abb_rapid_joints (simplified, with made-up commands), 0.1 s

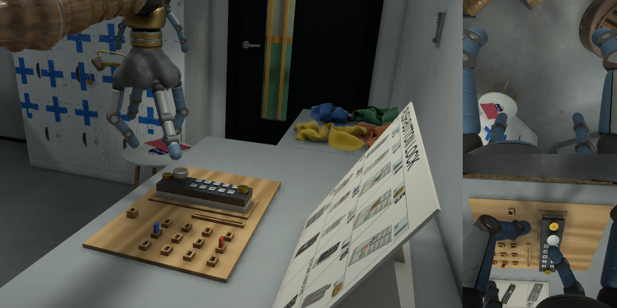R joints 27 79 -84 105 80 -99 44, 630 -14 152, 0 0 -100, 84 54 0, 47, tips 0 -33 179, 143 0 160, -1 34 179, -141 0 162. L joints -20 97 80 118 -101 -95 -10, 489 543 284, 0 0 -100, 0 -100 0, 195, tips 0 110 179, 110 0 179, 0 -110 179, -110 0 179. Torso joints 306. Camera 839 -767 402, -5 94 -34, 100 7 3
T_ROB_R: MoveAbsJ [27.0,79.0,-84.0,105.2,80.5,-98.5,44.1], v10, fine, tool0;
T_ROB_R: g_MoveTo 47.3;
T_ROB_R: Set_thumb [0.0,-33.3,178.6];
T_ROB_R: Set_index [143.0,0.0,160.3];
T_ROB_R: Set_middle [-0.5,33.6,179.3];
T_ROB_R: Set_ring [-141.0,-0.2,162.1];
T_ROB_L: MoveAbsJ [-19.6,96.9,80.4,118.1,-100.5,-95.1,-9.6], v10, fine, tool0;
T_ROB_L: g_MoveTo 195.4;
T_ROB_L: Set_thumb [0.0,109.8,178.8];
T_ROB_L: Set_index [109.9,0.0,178.8];
T_ROB_L: Set_middle [0.0,-109.9,178.8];
T_ROB_L: Set_ring [-109.9,0.0,178.8];
Set_torso [305.9];

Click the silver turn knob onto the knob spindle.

Stop;
